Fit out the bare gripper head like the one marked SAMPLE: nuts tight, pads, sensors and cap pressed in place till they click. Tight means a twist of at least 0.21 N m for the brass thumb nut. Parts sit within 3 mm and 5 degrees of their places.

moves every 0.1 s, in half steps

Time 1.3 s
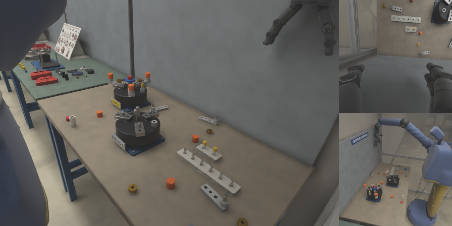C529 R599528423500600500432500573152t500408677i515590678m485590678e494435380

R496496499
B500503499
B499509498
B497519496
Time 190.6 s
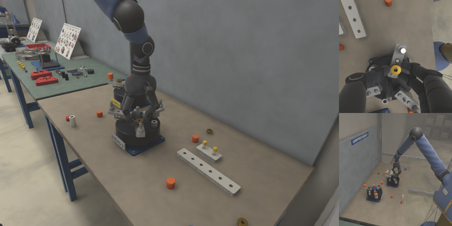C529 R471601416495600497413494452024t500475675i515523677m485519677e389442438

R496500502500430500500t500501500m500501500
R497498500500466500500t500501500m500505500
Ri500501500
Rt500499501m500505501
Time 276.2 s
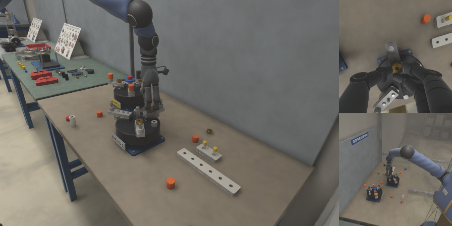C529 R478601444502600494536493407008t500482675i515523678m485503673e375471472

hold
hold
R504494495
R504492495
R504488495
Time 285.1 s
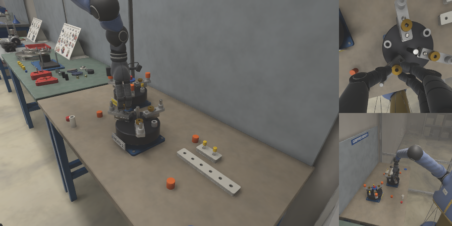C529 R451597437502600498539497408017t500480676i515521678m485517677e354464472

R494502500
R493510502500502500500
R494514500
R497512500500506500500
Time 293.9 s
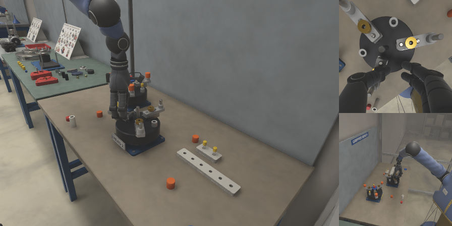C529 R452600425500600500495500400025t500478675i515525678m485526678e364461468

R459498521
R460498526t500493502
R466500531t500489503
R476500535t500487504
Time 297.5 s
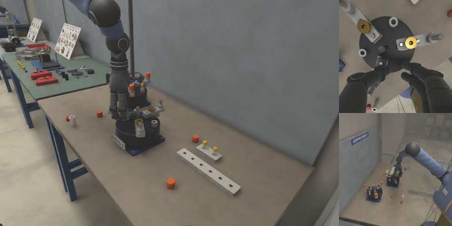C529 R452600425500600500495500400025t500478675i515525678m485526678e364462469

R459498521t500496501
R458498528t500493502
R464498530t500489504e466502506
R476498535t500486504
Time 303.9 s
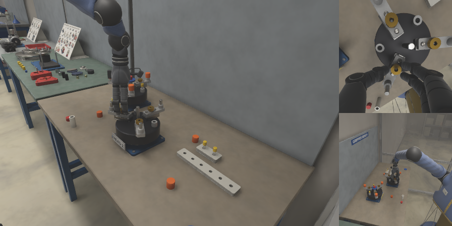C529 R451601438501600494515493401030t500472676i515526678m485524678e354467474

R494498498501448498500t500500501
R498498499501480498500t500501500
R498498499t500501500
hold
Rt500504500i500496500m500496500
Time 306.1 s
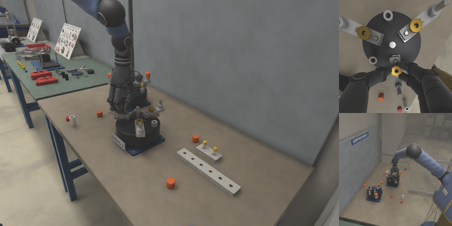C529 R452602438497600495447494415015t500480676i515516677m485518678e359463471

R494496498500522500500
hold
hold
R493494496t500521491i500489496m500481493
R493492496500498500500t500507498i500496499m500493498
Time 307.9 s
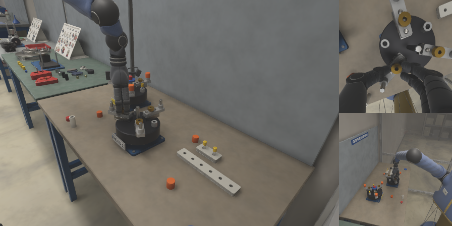C529 R450601437502600494530494405025t500476676i515524678m485523678e352469476

Rt500504500i500495500m500496500
Rt500504501i500501500m500496501
Rt500499500m500496500
Ri500501499m500495500
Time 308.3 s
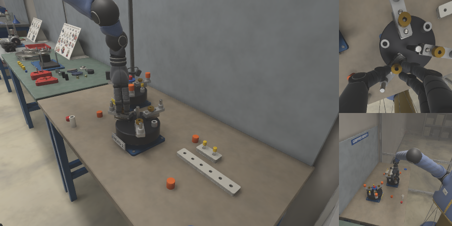C529 R450601438502600494530494405022t500477677i515524678m485519678e352469476

Rm500494500
Rt500499500
Rm500495500
Ri500501500m500499499
Rt500510497i500493498m500492497
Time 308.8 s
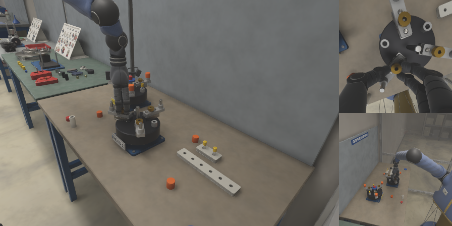C529 R450601437502600494530494405021t500476676i515524678m485514678e352469476

Rt500520492i500485495m500485493
Rt500527488i500479492m500479490
R498496499500506500500m500481491
R498496499500534500500
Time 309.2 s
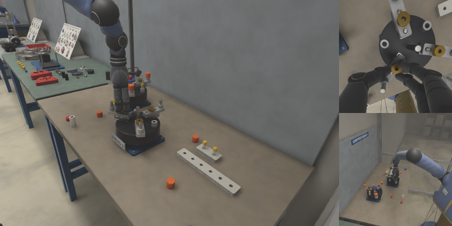C529 R450602438502600495525494403014t500479676i515521677m485510677e353469475

R500496500499562502500i500481493e521490491
R502496501499576502500i500481493m500482492
R503494500498582499500i500480493m500487494e525482482
R507496498498582499500i500478492m500491496
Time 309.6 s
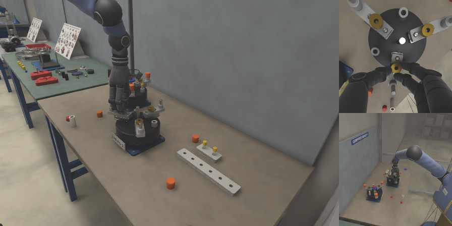C529 R450601438498600494470494405012t500480675i515521677m485507676e356465473

R505498497500578500500
R504500495500552500500i500480492m500484493
hold
R501498493500506497500i500478491m500494497
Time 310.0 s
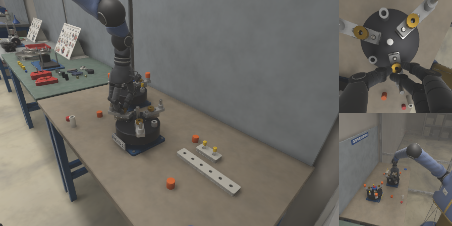C529 R451601439496600495444493417005t500481675i515522678m485495670e359463470

Rt500523489i500476490m500504503
Rt500518492i500482493m500505503
Rt500506498i500494498m500501501
R499496492500498500500t500499500i500501500m500501500
R499496492500474500500t500498500i500502500m500502500e503508505
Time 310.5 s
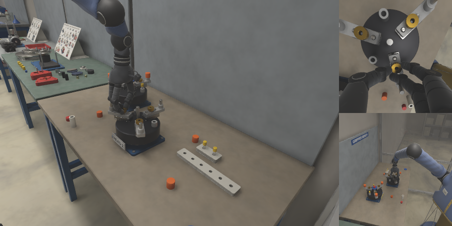C529 R451601439497600495444494417007t500480675i515522678m485495670e358463470

R502498491498448499500t500497499i500503500m500504500
R501498493498426499500t500497500i500504500m500507502e489524519
R498498496498414499500t500494500i500504500m500522506
R497498495500410500500t500494501i500501500m500537510
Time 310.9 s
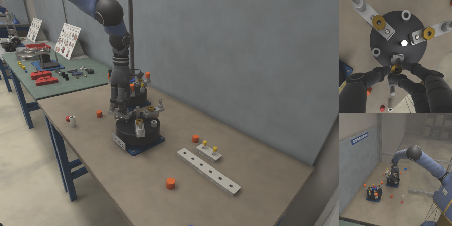C529 R451601438500600494490494401011t500475675i515526678m485492666e355466473

R495498493500416500500t500498501i500499500m500544512e490524518
R499498492501446498500m500547512
R504502493501478498500t500501501m500545510
Rm500516504
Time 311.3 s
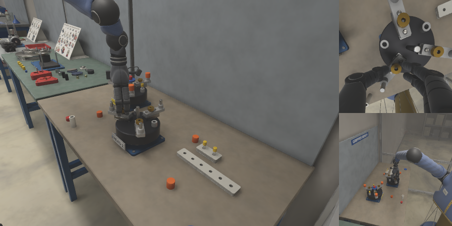C529 R451601437502600494529494405036t500473676i515526678m485537678e353469475

Rm500492500
Rm500484499
Rm500486499
R496496499
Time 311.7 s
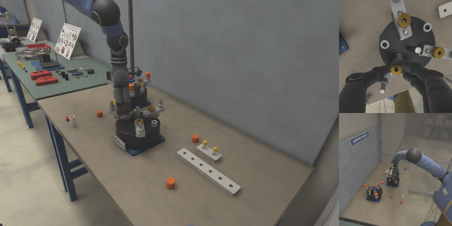C529 R451601438502600494530494405032t500473677i515525678m485529678e353469475

R496496499
hold
Rm500499500
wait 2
Rt500505500i500496500m500495500
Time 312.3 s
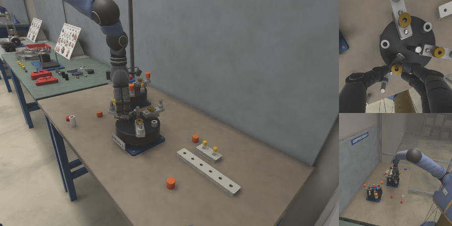C529 R450601438502600494530494405030t500473677i515525678m485526678e352469475

hold
Rt500505500i500496500m500495500
Rt500505500i500501500m500495500
Rt500505500i500501500m500495500
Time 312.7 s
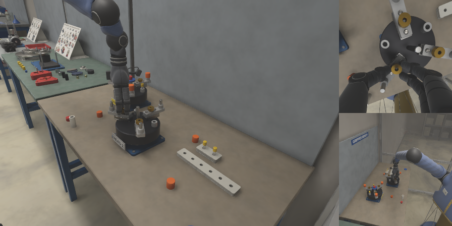C529 R450601438502600494530494405021t500478677i515523678m485520678e353469475

Rt500500499m500495500
Rt500499500m500495500
Rt500502500i500499500m500499500
Rt500513496i500492498m500493497
Rt500522491i500485495m500487494
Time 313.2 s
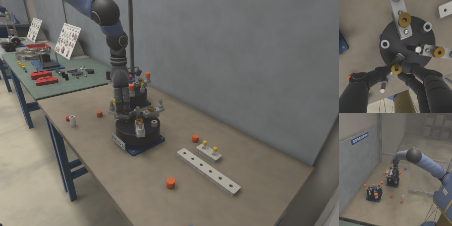C529 R450601438502600494530494405019t500479677i515523678m485516678e352469475

Rt500519492i500488496m500489495
Rt500521491i500486495m500487494
Rt500523490i500484494m500485494
Rt500526488i500482493m500483493
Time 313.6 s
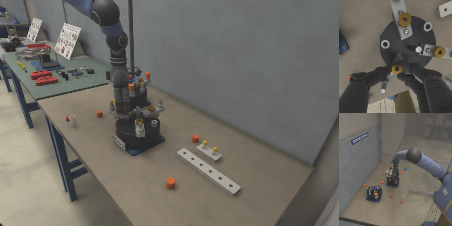C529 R450601438502600495529494405016t500480677i515522678m485515677e353469475

Rt500528486i500480492m500482492
R500496497497514500500
R500496497497544500500
R500496497497570500500e520488488
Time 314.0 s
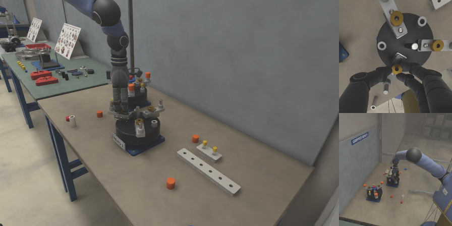C529 R450602438501600494508494401013t500481676i515521677m485512676e353468475

R503494497500580500500
R504494495500584500500i500480492m500487494
R508494494498584499500i500478491m500495498e530482483
R504496493498570499500e525482482
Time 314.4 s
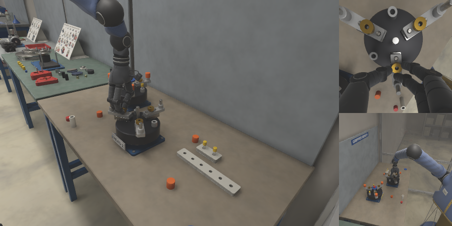C529 R450601439497600495452494412010t500482676i515522677m485505673e357464471

R503496490500538500500e521492491
Rm500497499e511502499
R501496490498504499500i500480493m500493497
R501496490
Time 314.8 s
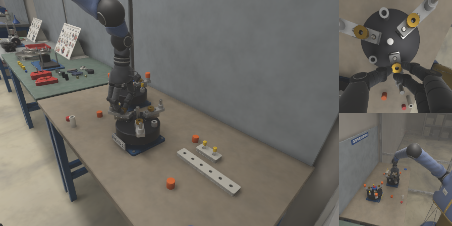C529 R451601439497600495444494417009t500482676i515522677m485504673e359462470

hold
Rt500515494i500489496m500496498
R502494488t500501499i500499499m500501500
Rt500499500i500501500m500503501
Rt500498500i500503500m500505501
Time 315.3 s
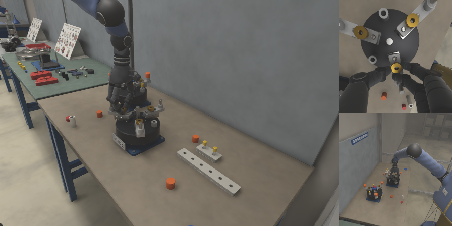C529 R450601439497600495444494417011t500480676i515523677m485502672e358462470

R502494491t500498500i500504500m500508502
R502492491t500495500i500506500m500517504
R502484491t500495499i500504500m500526506
R502472494t500495499i500500501m500530507
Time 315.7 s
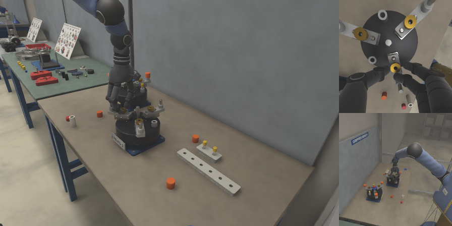C529 R451600438497600495443494418023t500474676i515528678m485510673e358461469

R501454496t500498500m500525506
R496434499i500498500m500506502e481466476
R496428499m500497501
R498438499m500494500
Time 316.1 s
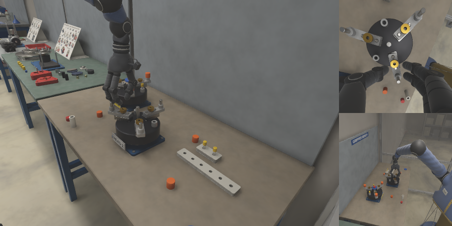C529 R451588437497600495443494418034t500472676i515527678m485530678e353455465

R498460499
R497480500
hold
hold
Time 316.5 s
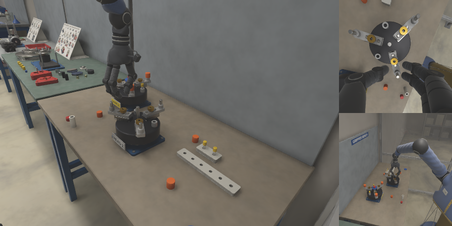C529 R451583437497600495443494418032t500472676i515526678m485527678e352453463

hold
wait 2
R500498497
hold
hold
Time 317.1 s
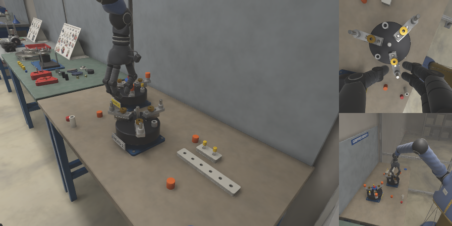C529 R451583437497600495443494418032t500472676i515526678m485527678e352453463

hold
hold
B493504506
R498498499 B481511518
B468518530
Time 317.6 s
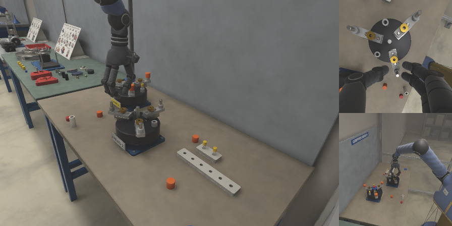C529 R449584438496600494444493417032t500472676i515526678m485527678e346453462

B458524538
B455526540
B459524538
B468519530
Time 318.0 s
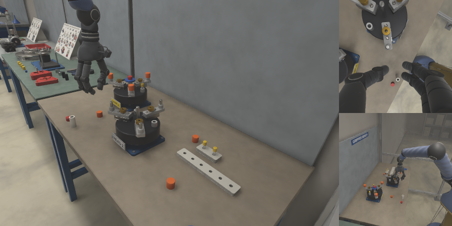C529 R421582443498600495455494411032t500472676i515526678m485527678e320453456

B481511518
hold
hold
hold
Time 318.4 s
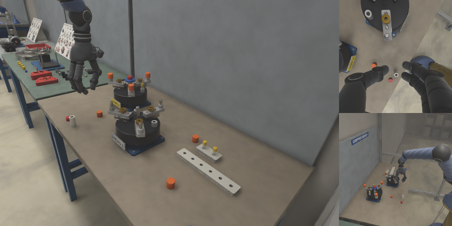C529 R416584445498600494458493410032t500472676i515526678m485527678e314453454

hold
hold
hold
hold
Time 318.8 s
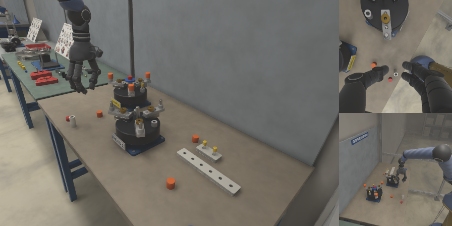C529 R415583444498600494458494410032t500472676i515526678m485527678e313453453

hold
R498512506t500494500i500507500m500506499
R496528515501500498500
R494548535503502500500t500494500
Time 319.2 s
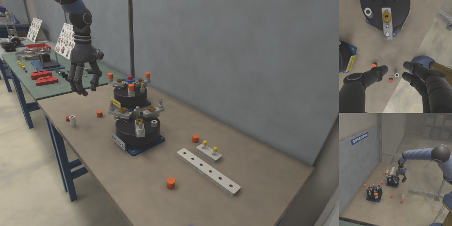C529 R415587446498600494458494410040t500468676i515531678m485530678e313455455

R492560553504502498500m500503500
R494570566504502498500e516544534
R493570573504504498500e517544533
R492572574504504498500e517548535
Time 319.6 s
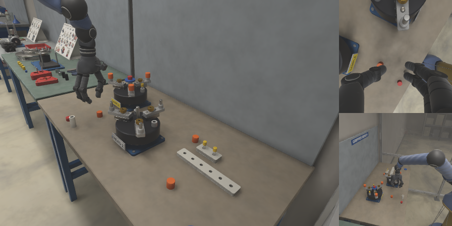C529 R414601459498600496456496410045t500465676i515533678m485533678e316463462

R493572573505502497500e514550536
R493570567505502497500
R494566557505502497500
R495550540504502498500
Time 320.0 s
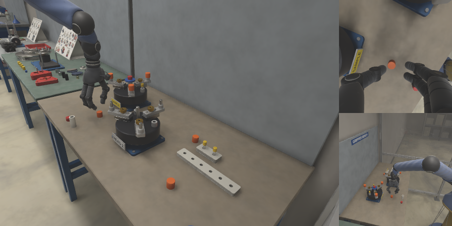C529 R413617474500600498454498411045t500465676i515533678m485533678e317474469

R496534523
R499514507
hold
R498496499
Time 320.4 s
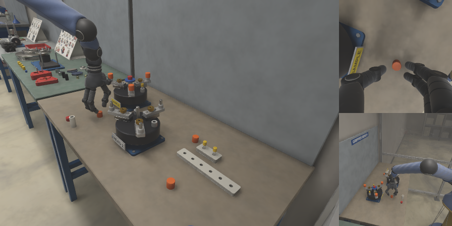C529 R413622477500600499454499411045t500465676i515533678m485533678e318477471

hold
hold
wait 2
R497496500
hold
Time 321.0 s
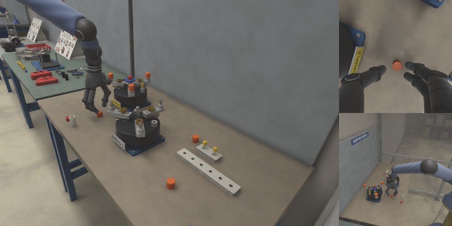C529 R413622477500600499454499411045t500465676i515533678m485533678e318477471

hold
hold
R497512497t500505500i500496500m500496500
R497526495501500498500
R498530496i500496500m500496500
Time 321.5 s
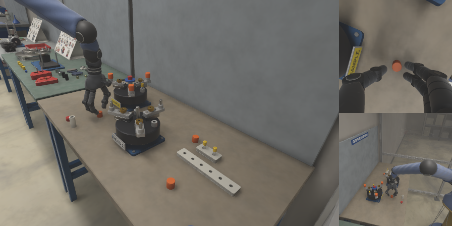C529 R413624477500600499454499411042t500467676i515532678m485531678e319479472

R497526497t500504500i500496500m500496500e519518508
R497518497t500504500i500496500m500496500e516512506
R497510497t500504500i500496500m500496500e513512506
R497504497t500504500i500496500m500496500e509512505
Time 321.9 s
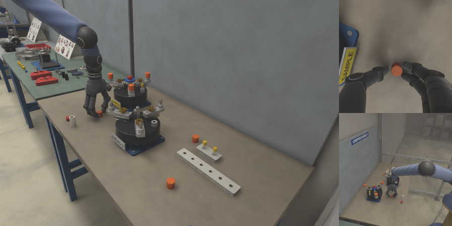C529 R413630477500600500454500411031t500473676i515527678m485526678e320481473

Rt500504500i500496500m500496500e507510504
Rt500504500i500496500m500496500
Rt500504500i500496500m500496500
Rt500504500i500496500m500496500
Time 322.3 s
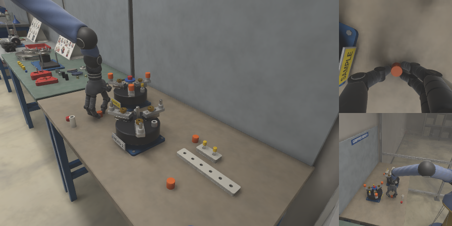C529 R413630477500600500454500411022t500477676i515523678m485522678e320482473

Rt500499500i500501500m500496500
Ri500501500m500496500
Rm500496500
Rm500496500
